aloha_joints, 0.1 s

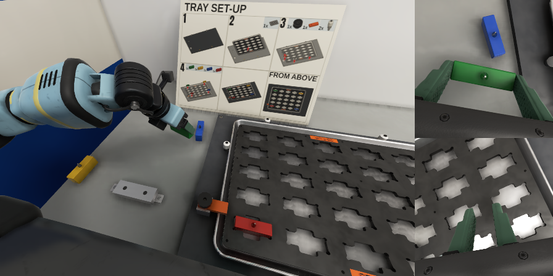R joints 25 73 25 125 -111 96 37, 437 -488 140, 48 -12 -87, -22 -98 1, 24. L joints 111 51 -80 120 -113 77 49, 533 184 94, 47 -17 -86, -36 -93 -1, 83. Torso joints 403. Base. Camera 193 18 431, 66 15 -73, 22 -98 0
[1.935, 0.893, -1.392, 2.095, -1.979, 1.338, 0.851, 0.75, 0.441, 1.281, 0.442, 2.177, -1.945, 1.677, 0.642, 0.22, 0.403, 0.000, 0.000, 0.000]

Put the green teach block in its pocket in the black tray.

[1.939, 0.719, -1.397, 2.024, -2.042, 1.412, 1.008, 0.69, 0.440, 1.279, 0.445, 2.178, -1.945, 1.678, 0.640, 0.22, 0.403, 0.000, 0.000, 0.000]
